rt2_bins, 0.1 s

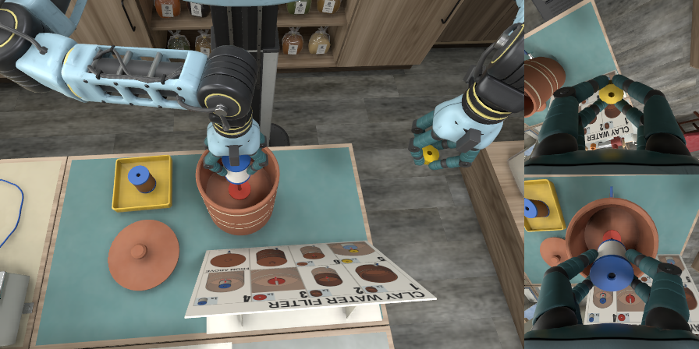R 427 -35 289, 0 0 -100, 0 100 0, 34, tips 19 -25 130, 19 26 131, -19 26 131, -19 -25 131. L 459 301 349, 0 0 -100, 38 93 0, 4, tips 20 8 129, 19 -12 130, -19 -13 130, -19 11 130. Base. Camera 686 -19 818, -40 5 -92, 7 100 3

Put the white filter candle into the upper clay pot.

0 127 128 127 128 128 128 210 128 128 128 128 128 128 128 128 128 128 128 128 128 128 128 128 128 128 255 128 128 128 128 128 128 128 128 128 128 128 128 128 128 128
